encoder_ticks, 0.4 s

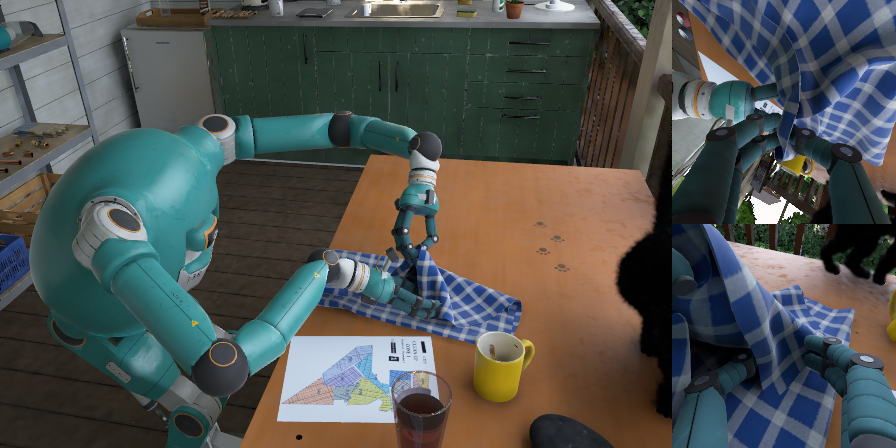R joints 85 49 -56 111 12 -65 148, 661 -37 30, 85 27 -45, 37 -92 14, 43, tips 0 -30 145, 12 30 146, -12 30 146. L joints 110 54 -61 75 -64 68 81, 626 21 106, 0 -68 -74, 77 47 -43, 0, tips 0 7 141, 12 -10 144, -12 -7 144. Torso joints 308. Camera 736 -1013 783, -22 83 -50, 97 24 -4
3010,2602,1408,3308,2182,1312,3736,43,0,-30,145,12,30,146,-12,30,146,3295,2661,1353,2904,1324,2823,2971,0,0,7,141,12,-10,144,-12,-7,144,308

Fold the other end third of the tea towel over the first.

3008,2605,1410,3300,2181,1332,3733,43,0,-30,145,12,29,146,-12,29,146,3295,2661,1353,2904,1324,2823,2971,0,0,-13,130,12,8,136,-12,8,136,308
